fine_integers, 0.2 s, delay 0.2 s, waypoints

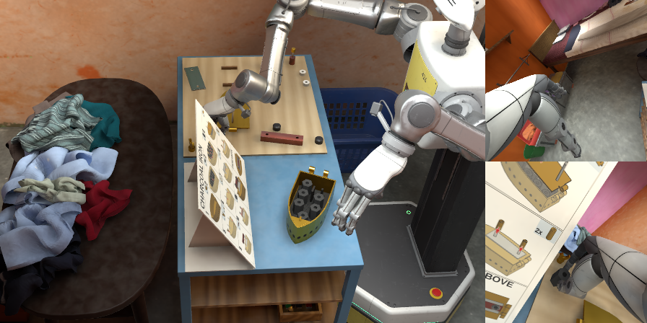R 730 -53 67, 1 0 -100, 99 -14 1, 11, tips 15 31 134, 16 69 135, 7 47 70, -11 45 62. L 460 603 467, 0 0 -100, -77 -64 0, 104, tips 9 10 133, 25 -112 135, 7 -113 135, -11 -113 131. Base. Camera 797 1433 1446, -8 -70 -71, -100 8 3
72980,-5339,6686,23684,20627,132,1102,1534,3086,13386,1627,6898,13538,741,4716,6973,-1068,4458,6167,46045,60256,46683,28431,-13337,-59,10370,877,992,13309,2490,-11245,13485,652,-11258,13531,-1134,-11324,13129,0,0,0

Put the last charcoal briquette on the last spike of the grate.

71343,-4950,13743,23646,20618,-30,0,1710,4997,12809,1923,5073,12957,736,4758,6872,-1068,4599,6073,46022,60289,46680,28403,-13412,-61,10370,877,991,13309,2492,-11245,13485,653,-11257,13531,-1134,-11324,13129,-1,-8,4
